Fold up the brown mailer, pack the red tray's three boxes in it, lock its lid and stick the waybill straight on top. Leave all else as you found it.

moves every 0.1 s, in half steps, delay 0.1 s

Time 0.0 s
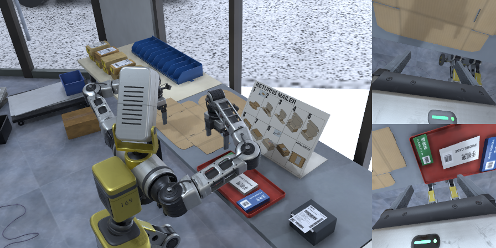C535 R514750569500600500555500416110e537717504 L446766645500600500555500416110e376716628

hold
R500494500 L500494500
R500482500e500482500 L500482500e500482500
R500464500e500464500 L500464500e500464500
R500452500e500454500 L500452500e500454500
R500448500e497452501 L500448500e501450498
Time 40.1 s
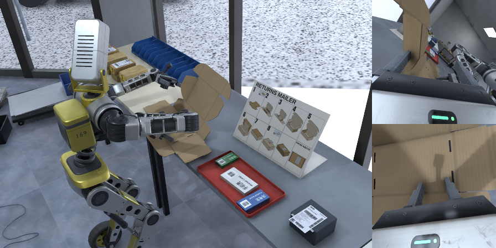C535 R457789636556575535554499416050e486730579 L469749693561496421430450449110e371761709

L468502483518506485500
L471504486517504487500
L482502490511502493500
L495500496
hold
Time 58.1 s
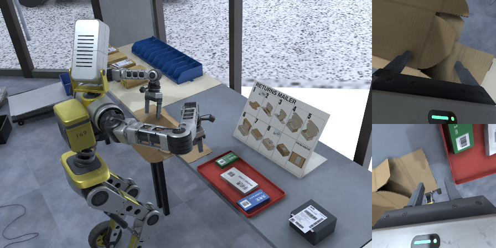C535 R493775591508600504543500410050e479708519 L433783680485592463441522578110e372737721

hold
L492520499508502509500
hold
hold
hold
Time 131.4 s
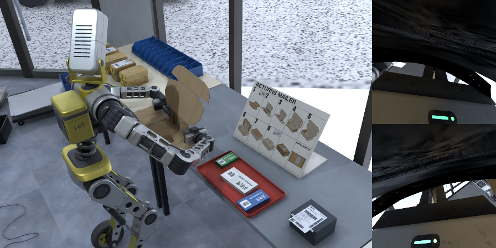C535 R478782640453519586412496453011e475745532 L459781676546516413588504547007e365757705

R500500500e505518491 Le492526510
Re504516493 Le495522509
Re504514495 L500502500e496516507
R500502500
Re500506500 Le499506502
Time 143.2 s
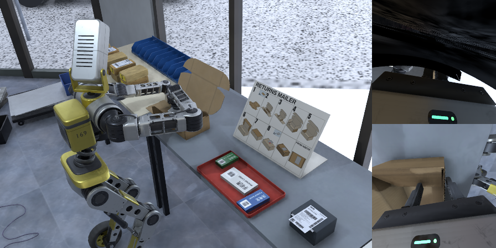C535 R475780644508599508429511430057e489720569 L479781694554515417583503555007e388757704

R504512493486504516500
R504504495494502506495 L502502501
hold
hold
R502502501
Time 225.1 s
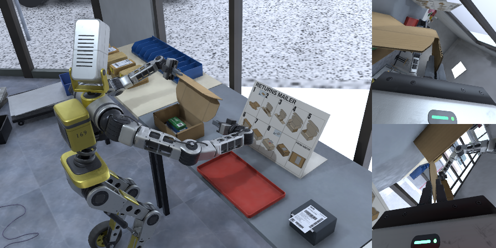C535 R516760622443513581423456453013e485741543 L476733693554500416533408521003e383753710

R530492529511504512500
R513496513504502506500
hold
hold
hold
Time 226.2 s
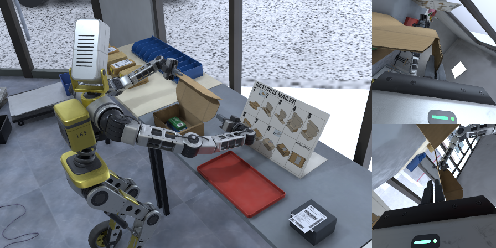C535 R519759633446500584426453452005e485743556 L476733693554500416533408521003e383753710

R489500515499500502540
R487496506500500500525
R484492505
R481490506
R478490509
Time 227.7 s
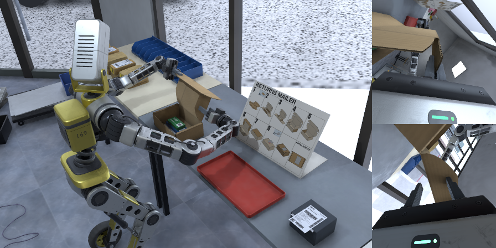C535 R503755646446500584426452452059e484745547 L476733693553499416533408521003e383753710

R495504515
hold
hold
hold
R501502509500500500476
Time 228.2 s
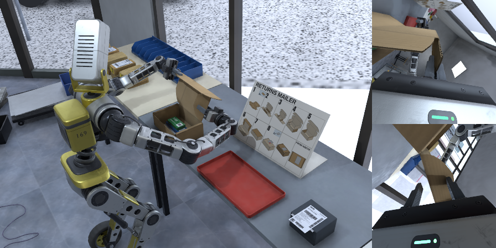C535 R502756649446500584426452452059e484746550 L476733693554499416533408521003e383753710

R499502515500500500460
R500502513500500500467
R500502506
hold
R499500504
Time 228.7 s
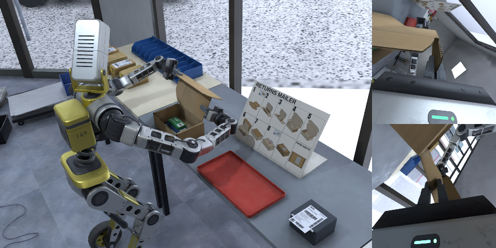C535 R502756651445500584427452452016e484746552 L476733693555500416533408521003e383753710

R499500502500502500492
hold
R499496502501500498497
R499496502
hold
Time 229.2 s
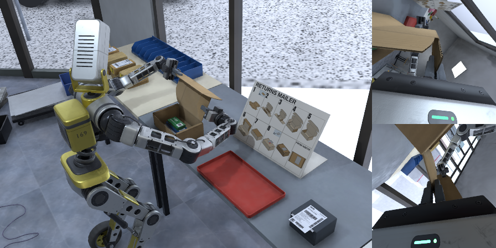C535 R502757651446500584426452453006e484746551 L476733693554499416533408521003e383753710

hold
hold
hold
L500502500502498501528
hold
L502502501
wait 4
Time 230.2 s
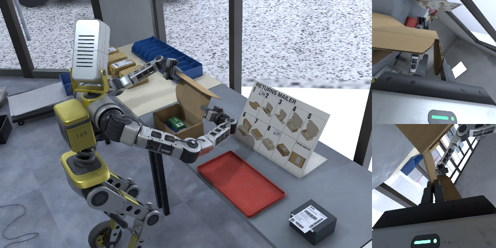C535 R502756651446500584426453452006e484746552 L476733693554500416533408521031e383753710

hold
L491498514499500502500
L475498538497500503500
L464498557497500503500
L462498561496500505500
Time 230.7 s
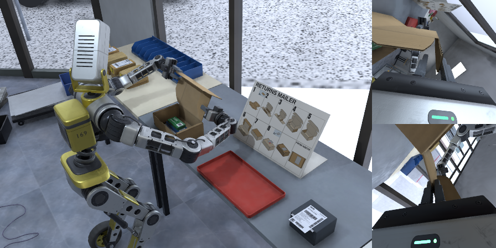C535 R502756651445500584426453452006e484746552 L473733697554500416534408522031e381752711

L468500552500500500503
L475508538505500491500
L485514525513500481491
L496520513517500474500
L500520506521500469496
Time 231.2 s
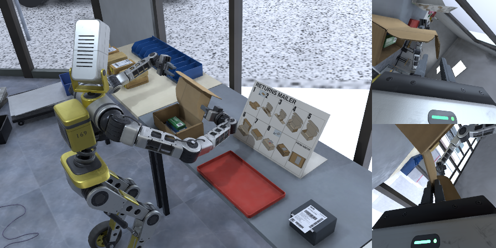C535 R502756651445500584426453452006e484746552 L466735709555500416529406519024e379750714

L501522504521500469500
R500498500499500502509 L501522503521500469496
L503524503522500467500
L501522503522500467497e503502497
L501522503519500468500
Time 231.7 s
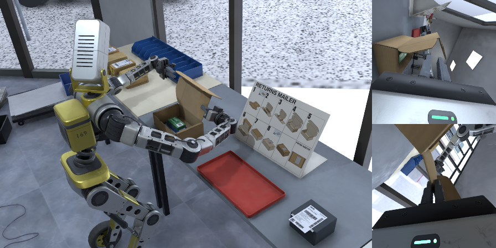C535 R502756651445500584426452452006e484746552 L466741710555500416500400500016e380752712

R500500500 L501522503519500468500
L504522501522500467500
L504522501522500467497
L502522501521500469507
L502522501521500469500
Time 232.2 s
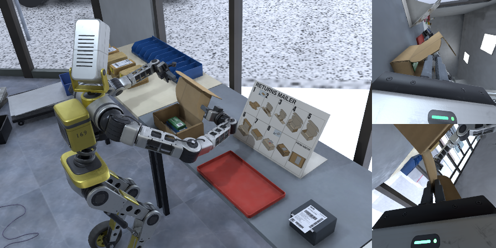C535 R502756651446500584426452452007e484746552 L467747711554500416470407481010e382753710

L502522501522500467500
L502522501522500467500
L502522501521500469500
L502522501521500469503
L504522499522500467500
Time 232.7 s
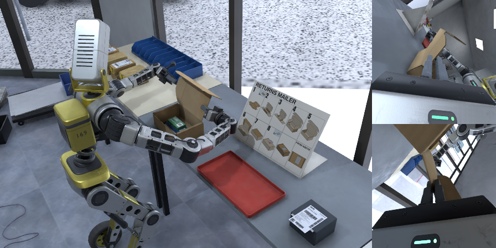C535 R502756651446500584426452452007e484746552 L467753711554500416445425464010e384754709

L504522499520500467495
L504520501519500468500
L502516501517500476500
hold
L500502500
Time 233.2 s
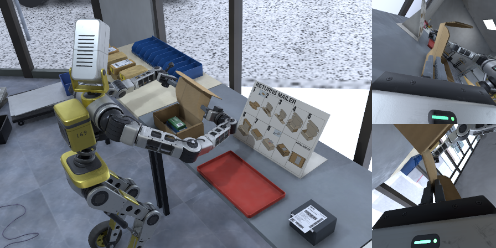C535 R502756651446500584426452452007e484746552 L468758711554500416427451453006e387754707

L500500500500500500500
L500500500
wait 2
L511500485
L524500468
L528502461e499516489
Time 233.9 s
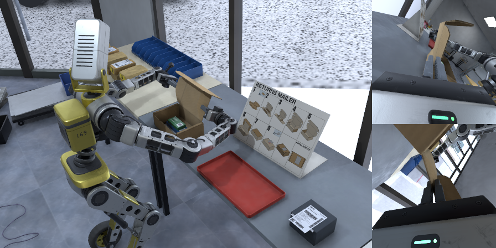C535 R502756651446500584426452452007e484746552 L469758710554500416426452452006e387755707

L525502464500500500540
L515500473500500500540
L506498481500500500539
L501496485
L499496485
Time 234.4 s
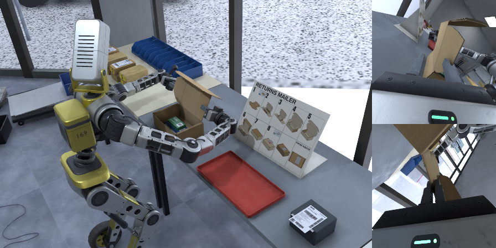C535 R502756651445500584426452452007e484746552 L474758702554500416426452452048e387758704

L498492482
L497492478
L500492475
L503494473
L505494472
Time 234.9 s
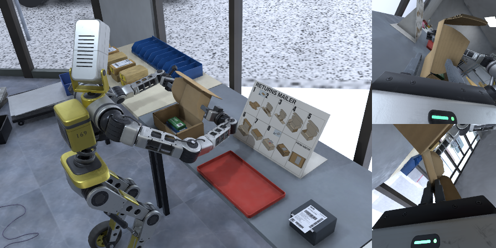C535 R502756651445500584426452452007e484746552 L474757697554500416426452452060e384762703

L508494471
L508496469
L511496468
L512498470
L515498475
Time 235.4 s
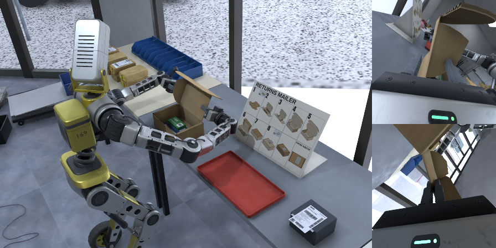C535 R502756651445500584426452452007e484746552 L476755689554500416426452452060e383765701

L518500479
L519502481
L513502487
hold
hold
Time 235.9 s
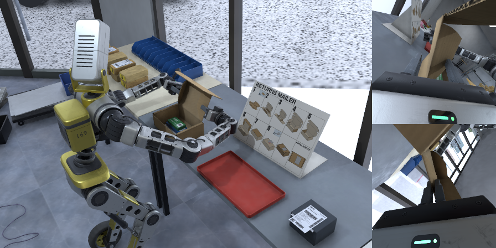C535 R502756651445500584426452452007e484746552 L479756684554500416426452453060e386766699

hold
L508502496500500500476
L511502493500500500460
L511502493500498500461
hold
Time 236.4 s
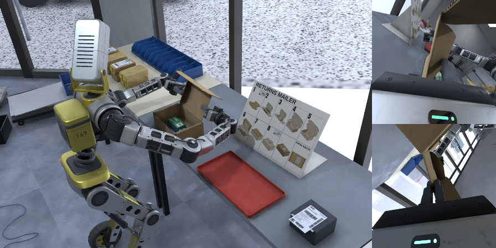C535 R502756651446500584426452452007e484746552 L481756683554499416426452453025e387766698

L503500497500500500497
L503500499502500501492
hold
L501498498500500500497
hold
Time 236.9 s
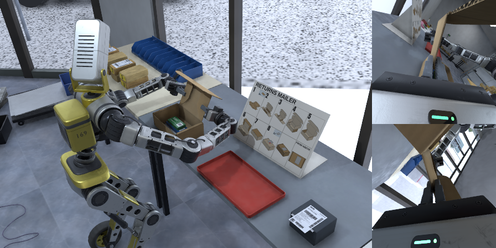C535 R502756651445500584426452452007e484746552 L481756683554500416426452452008e387765698

hold
hold
R500500500500502500529 L500500500500498500529
R501500498500502500540 L500500500500498500540
R499500496500500500540 L497498501500498500540
R501500492500500500520 L494500504500498500517
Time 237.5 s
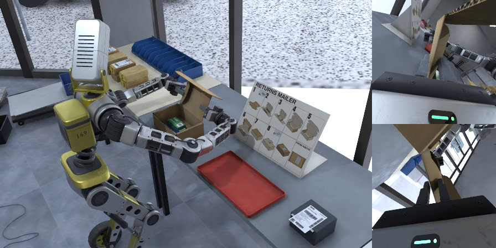C535 R502756651446500584426452452036e484746551 L481756683554500416426453453039e387766698

R502498488 L490498509
R506496483 L485498512
R514498471 L479498525
R523500457500500500494 L473498537500502500494
R528500448 L468496546e480486523
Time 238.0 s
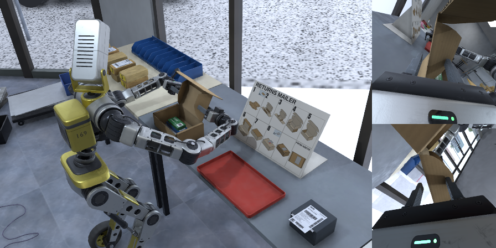C535 R503756647446500584426452452056e484745548 L478756686555500416426452452056e384766699

R525498449 L466496545500500500500
R517498468 L478498528
hold
L500500500
hold
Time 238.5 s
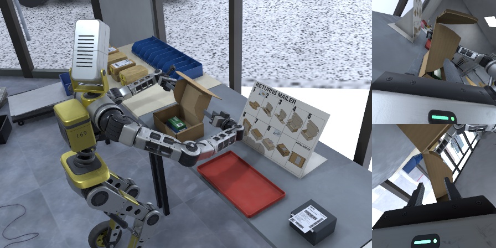C535 R508755637446500584426452452050e484744544 L471755695554500416426452452050e381764703

B499500500
B492500500
B478500500
B462500500
B451500500
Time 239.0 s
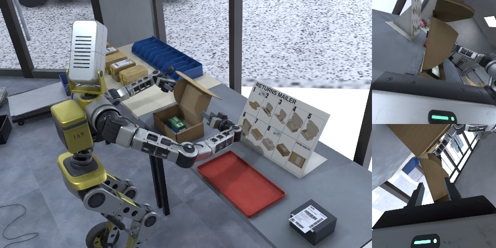C535 R504756634446500584426452452050e481744542 L467755692554500416426452452050e377764701

B445500500
B444500500
B448500500
B457500500
R502502501 B471500500
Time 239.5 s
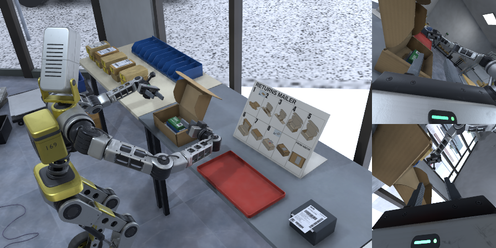C535 R479755618446500584426453452050e457744527 L442755676554500416426453452050e354764686

B487500500
hold
hold
hold
hold
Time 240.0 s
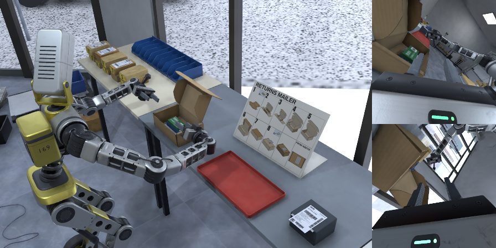C535 R475755616446500584426452452050e451744523 L438755673554500416426452452050e347764681

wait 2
R499498502
R502494507500502500500
R506486515499506502500
R509478524501510503500
R510468533501512504500e506486502
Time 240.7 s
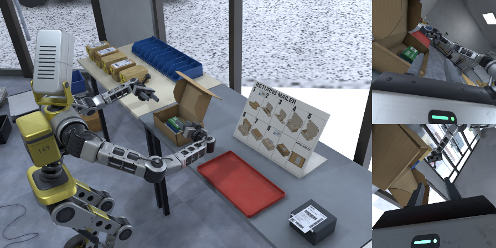C535 R476753618448500586425452455050e451744523 L438755673554500416426452452050e347764681

R512460540500514506500
R514452545500518506500e506480500
R516448547501522509500
R515442549502524511500e507474498
R514436551501526515500
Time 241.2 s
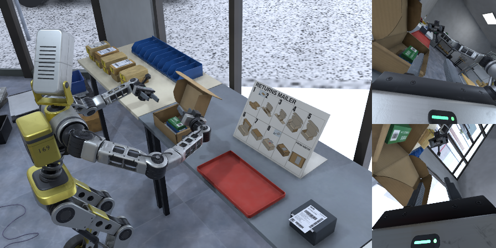C535 R479741629463496593422447467050e452740524 L438755673554500416426452452050e347764681

R515434549501528517500e509468499
R514434547502528520500
R512434544501530523500e506468500
R510438539502532526500
R509444530501532528500e505464497
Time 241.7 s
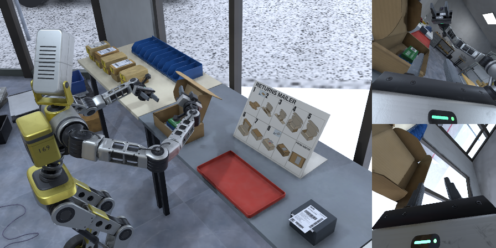C535 R483723642489491599427433486050e455732524 L438755673554500416426452452050e347764681

R507452523499532529500
R505458516499532529500
R503468509499532529500
R502478501497534528500
R501486492497534528500
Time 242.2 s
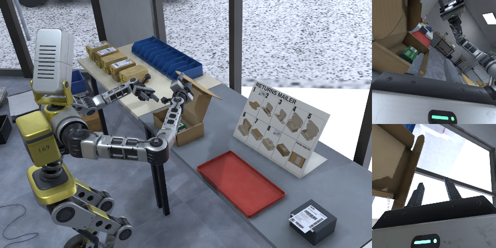C535 R484712647521493598447415506050e456722524 L438755673554500416426452452050e347764681

R499494485497532528500
R498502480495532526500
R496506475494530523500e497466495
R496510469493530521500
R496510467494528517500e497474495
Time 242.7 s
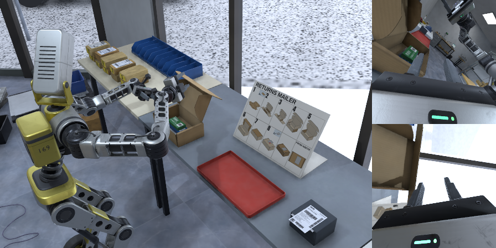C535 R483712642549506587473406521050e455714522 L438755673554500416426452452050e347764681

R496512467495526515500
R496512467496522511500e497480497
R496514469497520509500
R496510473496516507500
R496506480496512507500e498486499
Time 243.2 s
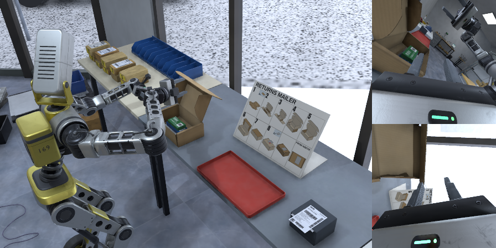C535 R482715633565516574490405529050e455708521 L438755673554500416426452452050e347764681

R499504485498510506500
R498504493
R499502497
hold
hold
hold
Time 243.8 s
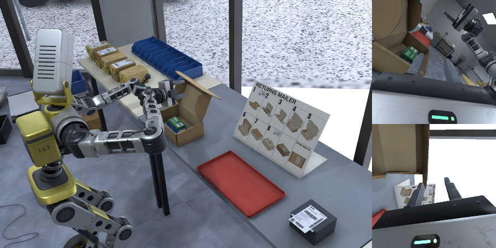C535 R481716630569519570494405531050e454707520 L438755673554500416426452452050e347764681

hold
hold
hold
R501500503
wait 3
R507502498499504502503 L501492504515496501503
R513504498499508504500 L503484509531492502500
